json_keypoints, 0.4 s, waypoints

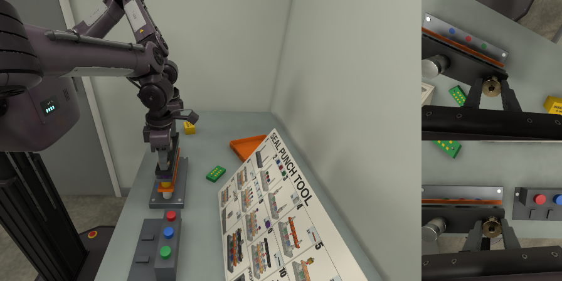R 442 -89 1017, 0 0 -100, 10 -99 -1, 31. L 441 95 1018, 0 0 -100, -34 94 0, 31. Base. Camera 551 -583 1401, 4 85 -53, 100 -3 3
{"right": {"points": [443.0, -89.6, 1136.8, 439.8, -63.8, 1016.9, 445.1, -114.3, 1016.6]}, "left": {"points": [441.2, 94.8, 1137.8, 432.5, 118.5, 1017.8, 449.8, 70.8, 1017.9]}, "base": [0.0, 0.0, 0.000]}

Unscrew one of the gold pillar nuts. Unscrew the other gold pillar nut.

{"right": {"points": [444.0, -89.9, 1137.1, 438.2, -80.9, 1017.2, 447.9, -98.4, 1017.0]}, "left": {"points": [440.5, 94.1, 1138.2, 433.5, 101.3, 1018.2, 447.1, 86.7, 1018.2]}, "base": [-0.1, 0.1, 0.000]}
